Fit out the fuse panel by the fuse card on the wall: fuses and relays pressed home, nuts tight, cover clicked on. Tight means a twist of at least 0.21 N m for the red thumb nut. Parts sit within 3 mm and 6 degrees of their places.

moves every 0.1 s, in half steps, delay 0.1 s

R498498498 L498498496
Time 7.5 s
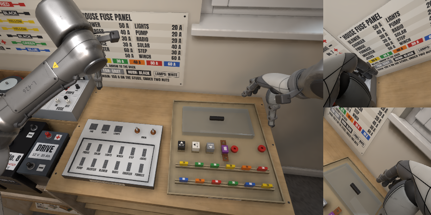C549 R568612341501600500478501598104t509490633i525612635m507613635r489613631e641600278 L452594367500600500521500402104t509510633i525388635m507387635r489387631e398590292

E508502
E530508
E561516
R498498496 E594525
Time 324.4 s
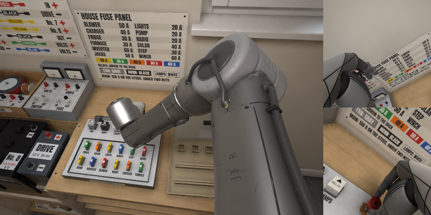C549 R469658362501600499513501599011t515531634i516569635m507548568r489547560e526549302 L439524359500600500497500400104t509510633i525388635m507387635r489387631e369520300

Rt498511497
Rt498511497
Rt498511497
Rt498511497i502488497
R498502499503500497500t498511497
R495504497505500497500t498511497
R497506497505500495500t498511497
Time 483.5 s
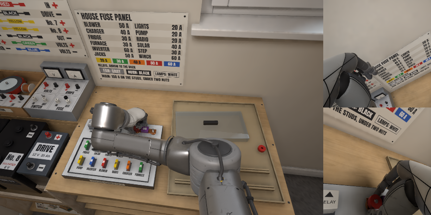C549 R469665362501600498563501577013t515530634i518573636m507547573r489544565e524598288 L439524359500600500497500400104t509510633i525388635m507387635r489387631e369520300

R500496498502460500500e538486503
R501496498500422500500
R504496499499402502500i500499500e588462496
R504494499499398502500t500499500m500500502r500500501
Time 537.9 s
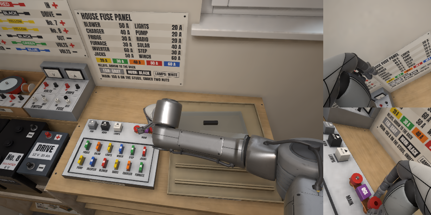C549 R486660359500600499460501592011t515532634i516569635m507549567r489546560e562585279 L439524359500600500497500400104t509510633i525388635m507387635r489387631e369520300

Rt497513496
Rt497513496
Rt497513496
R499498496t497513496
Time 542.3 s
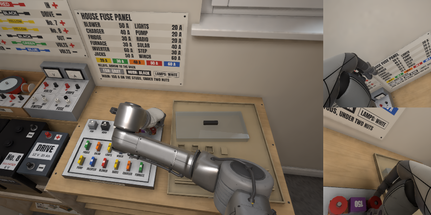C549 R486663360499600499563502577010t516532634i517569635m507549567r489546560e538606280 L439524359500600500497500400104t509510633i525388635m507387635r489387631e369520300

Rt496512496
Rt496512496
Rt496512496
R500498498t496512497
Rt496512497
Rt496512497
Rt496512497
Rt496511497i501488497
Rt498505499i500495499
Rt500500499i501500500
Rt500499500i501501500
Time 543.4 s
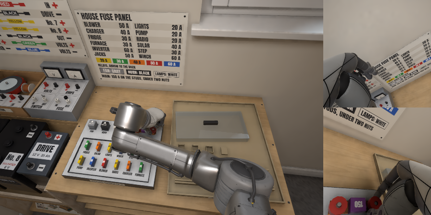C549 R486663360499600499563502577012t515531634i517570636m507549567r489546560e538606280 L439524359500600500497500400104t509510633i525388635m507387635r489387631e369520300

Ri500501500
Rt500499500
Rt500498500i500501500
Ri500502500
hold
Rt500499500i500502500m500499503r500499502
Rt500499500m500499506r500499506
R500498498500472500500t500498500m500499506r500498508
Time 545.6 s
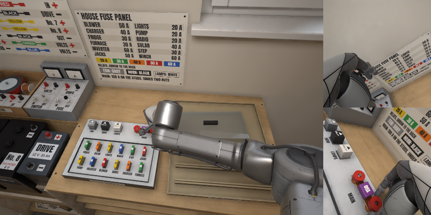C549 R486664359501600499458501591018t515527634i516575636m507547580r489544571e561588278 L439524359500600500497500400104t509510633i525388635m507387635r489387631e369520300

Rt500504501i500494500
Rt501505500i500499500
Rt501506500
Rt501505499i501493499
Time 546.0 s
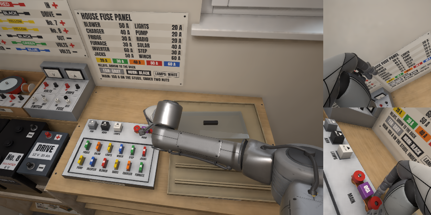C549 R486663359501600499458501591012t515531635i516571636m507547580r489544571e561588278 L439524359500600500497500400104t509510633i525388635m507387635r489387631e369520300

Rt501509497i502487497m500500498r500500498
R500498498t501514496i503482495m500500496r500500497
Rt501514495i503482494r500500497
R499498496500508500500t501514496m500500497r500500497
R499498496500542500500t501515496i502484495m500500497r500500497
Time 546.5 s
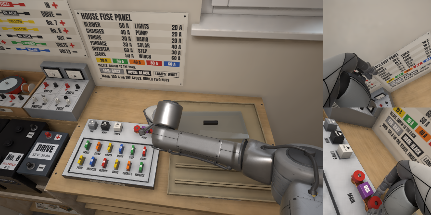C549 R486664359501600499458501591010t515532634i517569636m507547577r489544568e561588278 L439524359500600500497500400104t509510633i525388635m507387635r489387631e369520300

R499500496500578500500t501515496m500500497r500500497
R499500496500598500500t501515496m500500497r500501497e438562501
R499500496501602498500t501514496m500500497r500501497
R497502497501602498500t501514496m500500497r500501497
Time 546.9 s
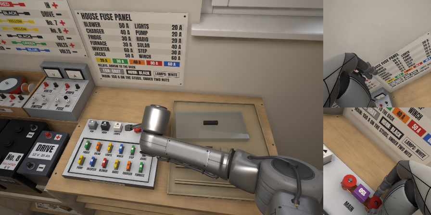C549 R486664359499600498504502600010t515532634i517569636m507547573r489544565e554598277 L439524359500600500497500400104t509510633i525388635m507387635r489387631e369520300

R499502494500596498500t501511497i501488496e404538518
R499502494500562498500t500504499i500496499m500500501r500500501
Rt500499500i500501500m500500502
hold
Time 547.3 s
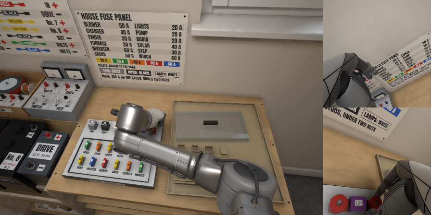C549 R486664360498600499562502578010t515532634i517570636m507547571r489545562e539606279 L439524359500600500497500400104t509510633i525388635m507387635r489387631e369520300

Rt500499500
Rt500498500i500499500
Rt499497500i500502500
Rt499496500i500504499m500500502r500499503
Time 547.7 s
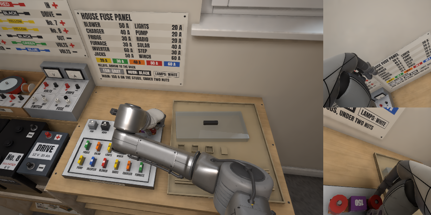C549 R486664359499600499563501577013t515531634i517572636m507547572r489545564e538606279 L439524359500600500497500400104t509510633i525388635m507387635r489387631e369520300

Rm500500505r500499505
Rm499500506r500499506
R500496498500494500500i499500500
R500496498500460500500r500500503
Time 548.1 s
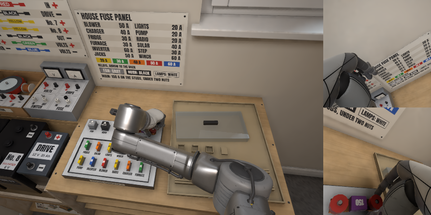C549 R486664359499600499563501577018t515527634i517576635m507547577r489543568e538606279 L439524359500600500497500400104t509510633i525388635m507387635r489387631e369520300

R500496500500422500500m500500502e572468492
R501496498500402500500
R501494498500398502500
R501494498500398502500i500499500e567438497
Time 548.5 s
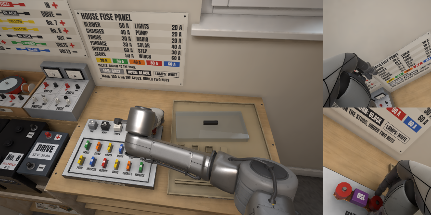C549 R486664359501600498522501598018t515527634i516576635m507547580r489543571e550601278 L439524359500600500497500400104t509510633i525388635m507387635r489387631e369520300

R500492498500404502500
R501492498501440504500t500501500
R500494500499478504500t501505500i500495500
hold
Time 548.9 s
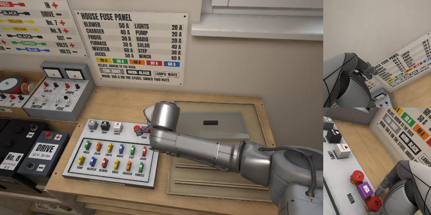C549 R486663359502600500460501592018t515527634i516575635m507547580r489543571e561589278 L439524359500600500497500400104t509510633i525388635m507387635r489387631e369520300

Ri500495500
R499498496t500499500i500495500
Rt500502499i500497499
Rt501508498i501492498m500500498r500500498
Rt501513497i502488496m500500496r500500497
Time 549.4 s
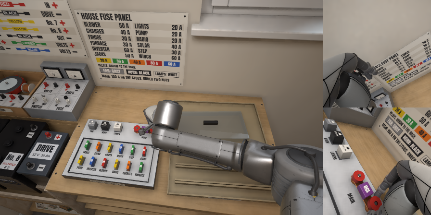C549 R486663359500600499459501591013t515530634i516571636m507547580r489543571e561589278 L439524359500600500497500400104t509510633i525388635m507387635r489387631e369520300

R500498498500506500500t501512497r500500497
R499500496500540500500t500507498i501493498m500500497r500500497
R499500496500578500500t500505499i500495499m500500497r500500497
R497500497502598500500t500506499i500493499m500500497r500500497e436562502
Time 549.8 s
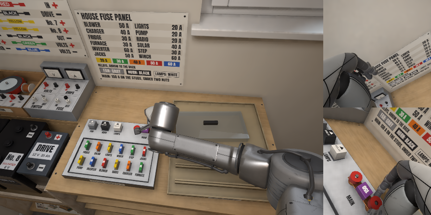C549 R486663359500600498477502597011t515531634i517571635m507547576r489544567e560592277 L439524359500600500497500400104t509510633i525388635m507387635r489387631e369520300

R497502497501602498500t500507499i501491498m500500497r500501497
R498502499500602498500t500508498i501489497m500500497r500501497
R497504497500596498500t500507499i501492498r500500498e402538519
R497504495499562496500t500503500i500498500m500500501r500499501
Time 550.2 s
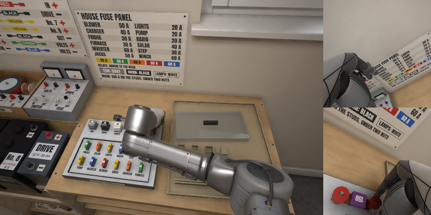C549 R486664360498600499548502588011t515531634i516570635m507547572r489544563e546604278 L439524359500600500497500400104t509510633i525388635m507387635r489387631e369520300

Rt500499500i500501500r500499502
R499502496500504498500i500501500
Rt500498500
Rt500498500i500501500
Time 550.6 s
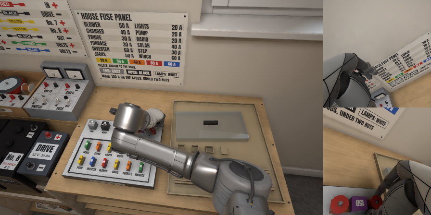C549 R486664359499600499564502577013t515531634i516573636m507547573r489543565e538606280 L439524359500600500497500400104t509510633i525388635m507387635r489387631e369520300

Rt500497500i500502500
Ri500502500
Rt500499500
Rm500500502r500500501
R501498498500494500500t500499500r500500504
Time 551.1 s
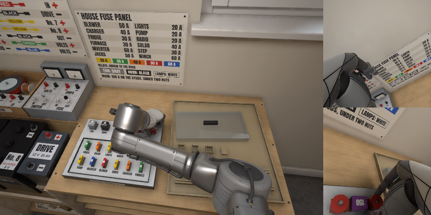C549 R486664359499600499564501577017t515528634i516575636m507547573r489543565e538606280 L439524359500600500497500400104t509510633i525388635m507387635r489387631e369520300

R501498498500458500500i500499500m500500502r500500505
R502496500500422500500m500500502
R501494498500402502500m500500502r500500502e586456489
R501494498500398502500m500500502r500500501
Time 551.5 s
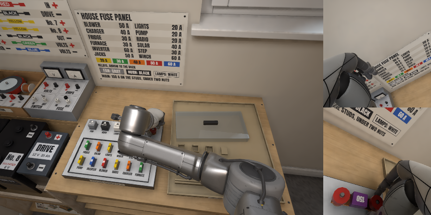C549 R486664359500600498539501592018t515527634i516575636m507547575r489543570e545604278 L439524359500600500497500400104t509510633i525388635m507387635r489387631e369520300

R501494498500398502500m500500502r500500501e568438499
R500494498501404504500m500500502
R502494500501440504500t500501500i500497500m500500503
R502494500501478504500t501504500i500494500
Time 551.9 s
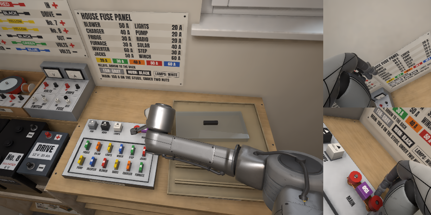C549 R486664359502600499468502595017t515527634i516575636m507547578r489543571e559591278 L439524359500600500497500400104t509510633i525388635m507387635r489387631e369520300

hold
Rt501504500i500494499
R499498496500500500500t501504500i500498499
Rt499500500i500497499
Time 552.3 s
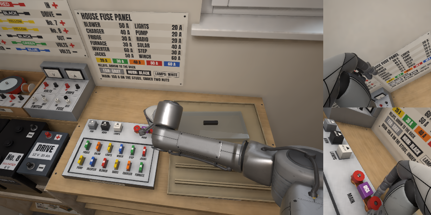C549 R486663359500600499459501591011t515531634i516571636m507547580r489543571e561589278 L439524359500600500497500400104t509510633i525388635m507387635r489387631e369520300

Rt500505499i501491498m500500499r500500499
Rt500510497i502486496m500500496r500500497
R500498498500506500500t501513496i503483495
R499500496500540500500t501512496m500500496r500500497
R499500496500578500500t501513497m500500497r500500497e458556496
R499500496500598500500t501512497m500500497r500500497
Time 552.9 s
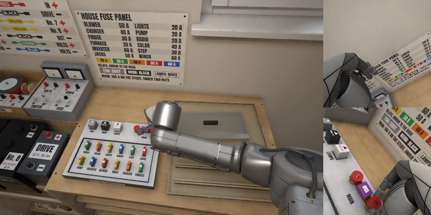C549 R486664359500600499469501595010t516532634i517569635m507547576r489543568e560592277 L439524359500600500497500400104t509510633i525388635m507387635r489387631e369520300

R497502497500602498500t501512497m500500497r500501497
R497504497500602498500t501512497m500500497r500501497e405546516
R497504495501596498500t501510498i501489497r500500498
R497502495501562496500t500503499i500496499m500500501r500499501
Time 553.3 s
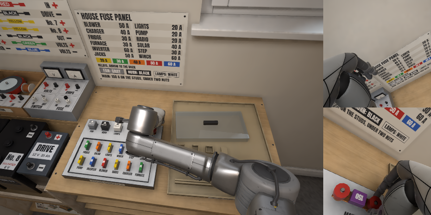C549 R486664360498600499540502592010t515532634i517568635m507547572r489544564e546604278 L439524359500600500497500400104t509510633i525388635m507387635r489387631e369520300

R497502495499524496500t500500499i500501500m500500502
Rt500499500
R501502496t500499500i501500500r500500501
Rt499498501
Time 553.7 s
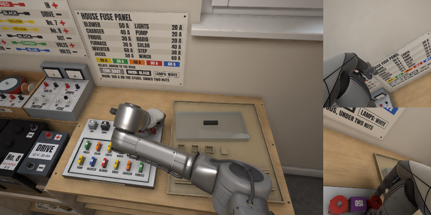C549 R486664359499600499564501577012t515531633i517571636m507547573r489543565e537607279 L439524359500600500497500400104t509510633i525388635m507387635r489387631e369520300

Rt499497500i500502500
hold
Ri500502500
R500498498
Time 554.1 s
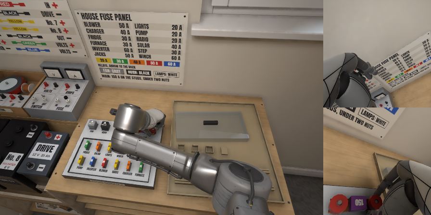C549 R486664359500600499563501577015t515529634i517573636m507547573r489543566e537607279 L439524359500600500497500400104t509510633i525388635m507387635r489387631e369520300

R500498498500494500500i500501500m500500502r500500501
R500496498500460500500t500499500i499501499m500500504r500500503
R501496498500422500500i499500500m500500505r500500504e577468493
R503494497500402502500i499500500r500500504
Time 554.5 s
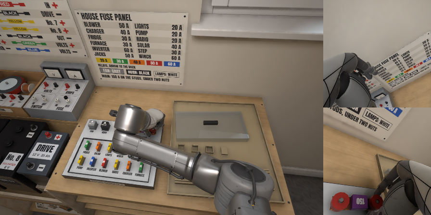C549 R486664359500600499554501584016t515528634i517574636m507547575r489543567e540606279 L439524359500600500497500400104t509510633i525388635m507387635r489387631e369520300

R504494499500398502500m499500502
R502494500500398502500m499500502r500500502e566436500
R500494498499404504500
R500492500499440504500i500498500
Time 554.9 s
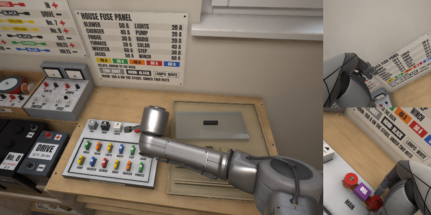C549 R486664359502600499484501599017t515527634i517575636m507547579r489543571e557595277 L440524359500600500497500400104t509510633i525388635m507387635r489387631e369520300

R500494500501478504500t501503501i500494500
hold
Rt501504501i500494500
Rt501505500i500499499
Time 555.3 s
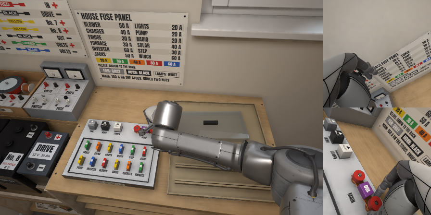C549 R486664359501600499459501591014t515529634i517571636m506547580r489543571e561589278 L439524359500600500497500400104t509510633i525388635m507387635r489387631e369520300

Rt500502499i500496499
Rt501506498i501491498m500500499r500500499
Rt501511497i502485496m500500496r500500497
R500498498500506500500t501514496i502482495
R499500496500540500500t501514496m500500497r500500497
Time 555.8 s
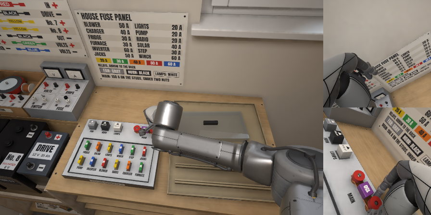C549 R486664359500600499459501591011t515531634i517570636m507547578r489543569e561589278 L439524359500600500497500400104t509510633i525388635m507387635r489387631e369520300

R499500496500578500500t501514496i502484495m500500497r500500497
R499500496500598498500t501514496m500500497r500500497e436562502
R497502497500602498500t501514496m500500497r500500497
R497502497500602498500t501513496m500500497r500501497e405546518
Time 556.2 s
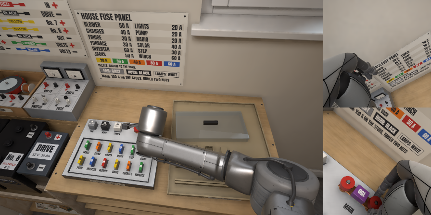C549 R486664359499600499514502599010t516532634i516569636m507547574r489543566e554599277 L439524359500600500497500400104t509510633i525388635m507387635r489387631e369520300

R497502495500596498500t501510498i502488497
R497502495501562496500t500504499i500496499m500500501r500500501
Rt500499500i500501500
R499502494500504498500
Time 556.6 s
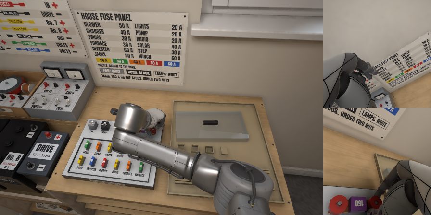C549 R486664360499600499563501577011t515532634i516570636m507547573r489544564e538607279 L439524359500600500497500400104t509510633i525388635m507387635r489387631e369520300

Ri500500499
Rt500498500i500500499
Rt500497500i500502500
Ri500502500
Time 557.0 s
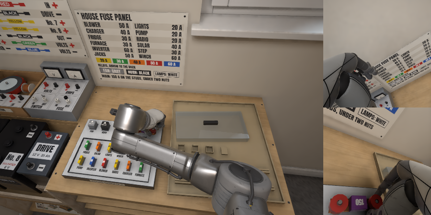C549 R486665359499600499564501577014t515530634i516573635m507547574r489544565e537607279 L439524359500600500497500400104t509510633i525388635m507387635r489387631e369520300

R500496498500492500500i500502500
R500496500500458500500e539480498
R502496500500422500500
R503494497500404502500m500500501r500500501
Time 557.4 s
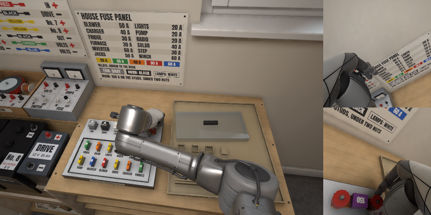C549 R486664359500600499547501588017t515528634i516575635m507547574r489544565e541606279 L439524359500600500497500400104t509510633i525388635m507387635r489387631e369520300

R503494497500398502500t500499500m500500502r500500503e582448492
R501496498500398502500m500499504r500500504
R500494500500404502500m500499504r500500504
R502494500501440504500i500499500m500500502r500500503
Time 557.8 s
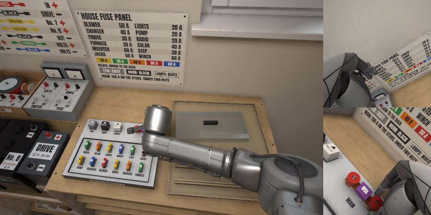C549 R486664359502600499476502597017t515527634i516575635m507546577r489543569e557596277 L439524359500600500497500400104t509510633i525388635m507387635r489387631e369520300

R502492500501478504500m500501502
Rm500501502
hold
hold
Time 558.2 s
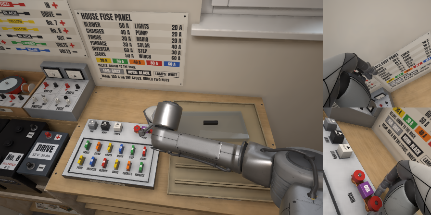C549 R486664359501600499459501591017t515527634i516575635m507547579r489543571e561590277 L439524359500600500497500400104t509510633i525388635m507387635r489387631e369520300

hold
Ri500499500
Rt501503500i500495500
hold
Rt501503501i500495500
Rt501503501i500499500
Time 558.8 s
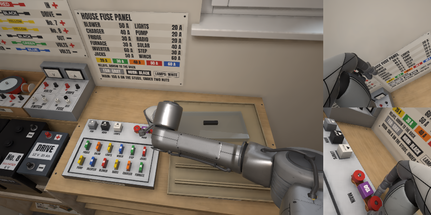C549 R486664359500600499459501591014t515529634i516572636m507547580r489543571e561590277 L439524359500600500497500400104t509510633i525388635m507387635r489387631e369520300

hold
Rt500503499i500495499
Rt500508497i501489497m500500498r500500498
Rt501513496i502484496m500500496r500500497
Rt501513496r500500497
R499498496500506500500t501513497i502485496m500500497r500500497
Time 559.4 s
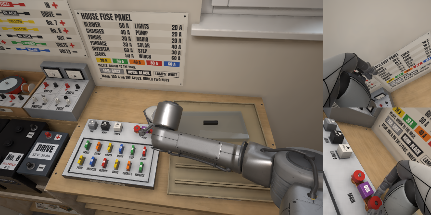C549 R486664359500600499459501591011t515531634i516570635m507547577r489544569e561590277 L439524359500600500497500400104t509510633i525388635m507387635r489387631e369520300

R499498496498540500500t501514497m500500497r500500497e479526499
R500498498498578500500t501513496m500500497r500500497
R499500496500598498500t501513496m500500497r500501497
R499502496501602498500t501513496m500500497r500501497e420556510
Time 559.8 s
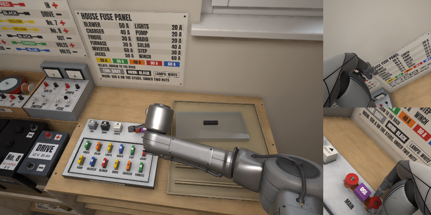C549 R486664359499600498495502600010t515532634i516570636m507547574r489544565e558595277 L439524359500600500497500400104t509510633i525388635m507387635r489387631e369520300

R499502496501602498500t500513497m500500497r500501497
R499502494501596498500t501510498i502489497
R499502494499562496500t500504499i500496499m500500501r500500501
R499502494499524496500t500500499i500501500m500500502
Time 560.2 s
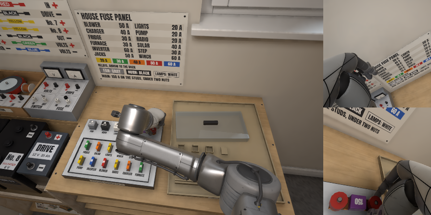C549 R486664360498600500560501580010t516532634i516570636m507547570r489545562e541606278 L439524359500600500497500400104t509510633i525388635m507387635r489387631e369520300

Rt500499500
Rt500499500i500500499
Rt500498500i500500499
Rt500497500i500502500
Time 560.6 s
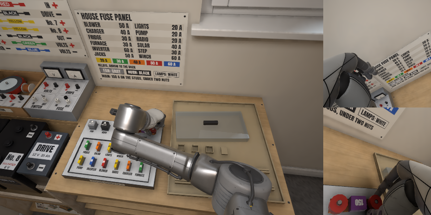C549 R486664359499600499563501577013t515531634i516573635m507547572r489545564e537607279 L439524359500600500497500400104t509510633i525388635m507387635r489387631e369520300

Ri500502500
R500498498500494500500e505492505
R500496500500460500500
R502496500500422500500m500500501r500499501
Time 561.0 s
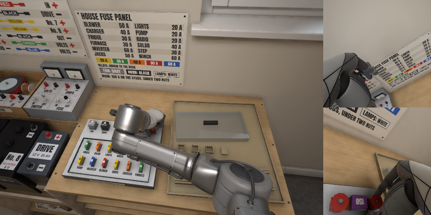C549 R486664359500600499559501581017t515528634i516575635m507547572r489545564e538607279 L439524359500600500497500400104t509510633i525388635m507387635r489387631e369520300

R501494498500402502500t500499500m500500504r500499504e588456488
R503494497500398502500m500500506r500499506
R501494498499398502500
R500494498499404502500r500500504e549432508
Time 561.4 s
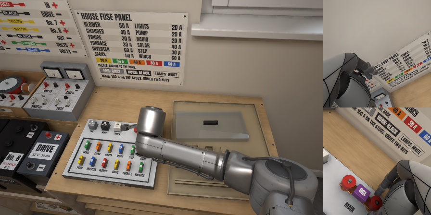C549 R486664359502600499493501600017t515528634i516575635m507547577r489543568e554599277 L439524359500600500497500400104t509510633i525388635m507387635r489387631e369520300

R500494500501440504500m499500502
R502494500501478504500
hold
Ri500499500m500500501
